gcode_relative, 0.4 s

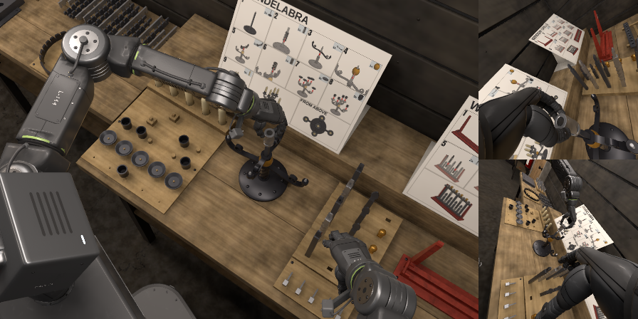R 471 -226 324, 0 0 -100, 44 90 0, 81, tips 13 -10 103, 18 89 104, 3 89 105, -11 90 102, -24 88 86. L 586 114 251, 3 -2 -100, -90 44 -3, 18, tips 13 -23 104, 20 -54 105, 6 -53 105, -8 -36 47, -18 -35 43. Base. Camera 188 -290 1190, 28 37 -89, 80 -59 1

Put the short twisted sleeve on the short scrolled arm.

T2 G91 G1 X0.2 Y-0.3 Z-10.1 A0.0 B0.0 C0.0 S2.7
T2 M100 (thumb) -0.3 -1.4 -0.5
T2 M100 (index) 0.1 1.2 0.3
T2 M100 (middle) 0.0 1.1 -0.7
